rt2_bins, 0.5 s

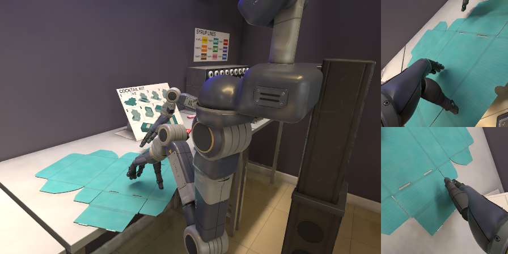R 562 -168 932, -25 -20 -95, 73 61 -31, 31, tips 55 104 74, 27 145 95, 5 154 102, -17 145 97, -40 122 85. L 402 100 916, 2 0 -100, -100 3 -2, 96, tips 15 12 123, 21 -106 124, 4 -107 125, -13 -107 122, -28 -104 102. Base. Camera -129 650 1368, 52 -79 -31, -83 -56 4

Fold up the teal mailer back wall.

0 130 131 115 127 128 129 172 128 128 128 128 128 128 128 128 128 128 128 128 128 128 128 129 128 130 128 128 126 0 128 128 128 128 128 128 128 128 128 128 128 128 128 128 128 128 128 128
